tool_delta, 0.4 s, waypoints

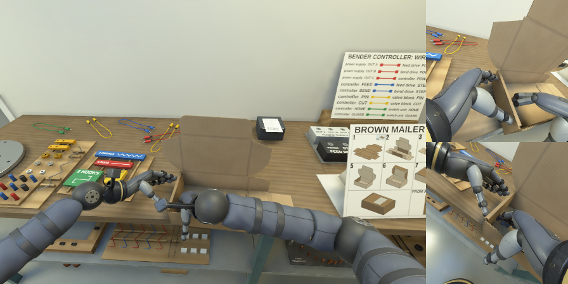R -92 546 325, -29 95 -10, -18 5 98, 93, tips 15 -7 124, 25 103 125, 4 100 126, -12 101 122, -27 99 105. L -145 510 404, 82 57 -5, -6 0 -100, 96, tips 18 11 123, 22 -100 126, 4 -106 125, -13 -107 121, -28 -104 102. Base. Camera 1455, 0 61 79, 100 0 0

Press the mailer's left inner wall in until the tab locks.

R500500500500500500499t500500500i496498500m500500500r500500500l500501499 L524498486500469502500t498501500i499494499m500500500r501501501l500499500
